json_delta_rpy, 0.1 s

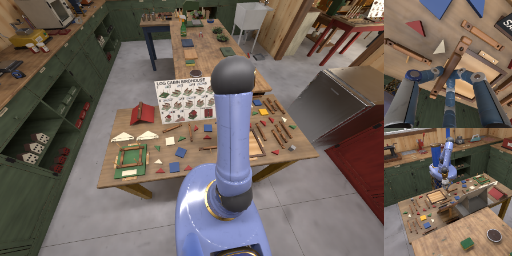R 407 -142 107, 1 0 -100, -1 -100 0, 9, tips 0 -17 145, 6 9 142, -4 9 141. Base. Head -8 55. Camera 12 141 768, 57 -8 -82, -14 -99 0

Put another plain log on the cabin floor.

{"arm": {"position": {"x": 4.0, "y": 27.4, "z": 2.2}, "grip": 0.14}}
